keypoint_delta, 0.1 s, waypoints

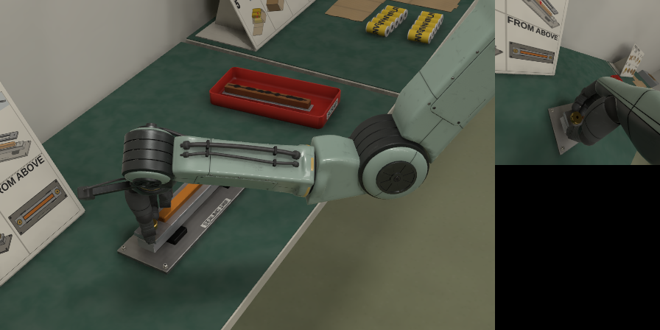R -200 814 904, 0 100 0, -19 0 98, 35, tips 20 29 149, 31 84 150, 8 82 149, -13 48 79. Camera 1737, -2 61 79, 100 4 0

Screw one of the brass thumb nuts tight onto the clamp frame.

R502500505519500500481501498t500499500i500501500m500509502r500501499
